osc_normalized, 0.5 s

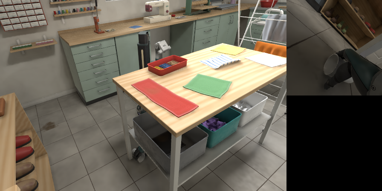R -41 -641 36, -25 -17 -95, -65 -70 30, 96, tips 15 -11 123, 21 104 125, 4 105 125, -13 105 122, -28 103 103. Camera 283 -1646 1379, -21 82 -54, 98 21 -6

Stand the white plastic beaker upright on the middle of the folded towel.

[0.000, 0.000, 0.000, 0.000, 0.000, 0.000, -0.60, -0.003, 0.074, 0.016, -0.001, -0.064, 0.005, -0.001, -0.043, 0.000, 0.000, -0.038, -0.001, 0.000, -0.044, 0.024]
